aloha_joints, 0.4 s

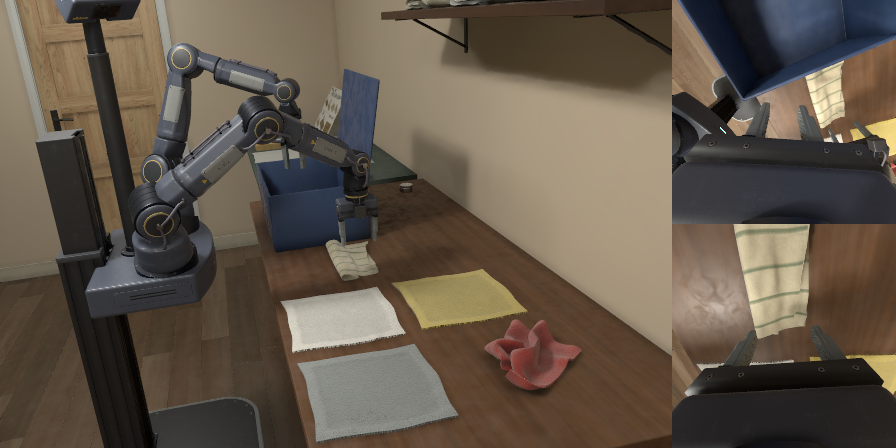R joints -11 57 1 70 -21 58 -66, 585 -91 105, 0 4 -100, 100 0 0, 79. L joints -31 23 -17 93 -14 70 82, 454 144 284, 1 0 -100, 89 -46 1, 40. Torso joints 546. Base. Camera 247 -1635 711, 17 93 -33, 98 -20 -8
[-0.534, 0.400, -0.294, 1.629, -0.239, 1.221, 1.437, 0.36, -0.191, 0.998, 0.015, 1.218, -0.373, 1.020, -1.160, 0.71, 0.546, 0.000, 0.000, 0.000]

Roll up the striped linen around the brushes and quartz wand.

[-0.489, 0.262, -0.273, 1.718, -0.291, 1.260, 1.163, 0.36, -0.224, 0.939, -0.006, 1.327, -0.395, 0.991, -1.115, 0.75, 0.546, 0.000, 0.000, 0.000]
